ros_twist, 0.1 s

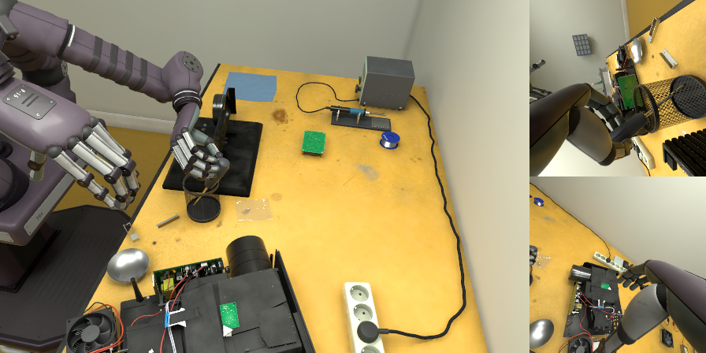R 533 -361 1129, 0 0 -100, 100 0 0, 114, tips 15 -24 137, 21 109 141, 4 109 141, -13 110 136, -28 111 118. L 625 -85 920, 77 -37 -52, 41 91 -4, 23, tips 16 -23 139, 21 -61 141, 4 -60 141, -13 -57 137, -28 -58 121. Camera 823 -684 1493, -11 72 -69, 98 17 3

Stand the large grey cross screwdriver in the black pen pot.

right_twist: {linear: {x: 0.000, y: 0.000, z: 0.000}, angular: {x: 0.00, y: 0.00, z: 0.00}}
right_gripper: {position: 0.114}
right_thumb: {thumb_x: 0.000, thumb_y: 0.000, thumb_z: 0.000}
right_index: {index_x: 0.000, index_y: 0.000, index_z: 0.000}
right_middle: {middle_x: 0.000, middle_y: 0.000, middle_z: 0.000}
right_ring: {ring_x: 0.000, ring_y: 0.000, ring_z: 0.000}
right_little: {little_x: 0.000, little_y: 0.000, little_z: 0.000}
left_twist: {linear: {x: 0.000, y: 0.000, z: 0.000}, angular: {x: 0.00, y: 0.00, z: 0.00}}
left_gripper: {position: 0.027}
left_thumb: {thumb_x: 0.000, thumb_y: 0.026, thumb_z: 0.000}
left_index: {index_x: 0.002, index_y: -0.021, index_z: 0.000}
left_middle: {middle_x: -0.001, middle_y: -0.020, middle_z: 0.000}
left_ring: {ring_x: -0.001, ring_y: -0.021, ring_z: -0.007}
left_little: {little_x: 0.000, little_y: -0.030, little_z: 0.000}
